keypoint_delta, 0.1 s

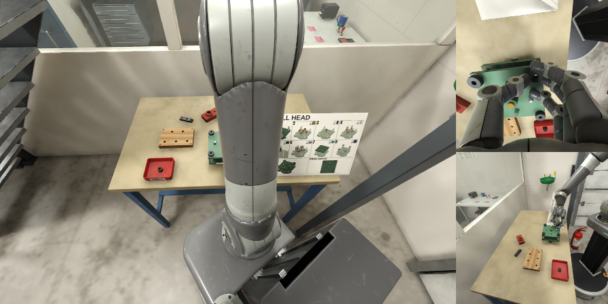R 43 669 483, 0 100 0, -13 0 -99, 18, tips 0 -14 173, 30 5 174, 0 27 180, -30 5 173. Base. Head -36 55. Camera 795, 0 82 57, 100 0 0

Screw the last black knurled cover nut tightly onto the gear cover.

R502501498497499485501499515t500516493i500499499m500478493r500500500 B500500500
